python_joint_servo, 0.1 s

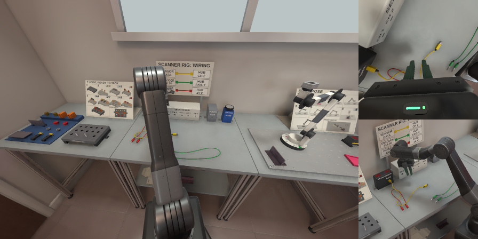R joints -11 45 57 -3 90 72, 631 28 117, -19 -9 -98, -86 -47 21, 19. Torso joints 392. Base. Head -6 36. Camera -81 -8 589, 80 -8 -59, -10 -100 0
arm.servo_j([-0.184, 0.780, 0.989, -0.054, 1.579, 1.259])
arm.gripper.move(0.019)
torso.move(0.392)
base.move(0.000, 0.000, 0.000)
head.move(-0.098, 0.630)

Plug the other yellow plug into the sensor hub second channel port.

arm.servo_j([-0.120, 0.754, 1.071, -0.012, 1.615, 1.502])
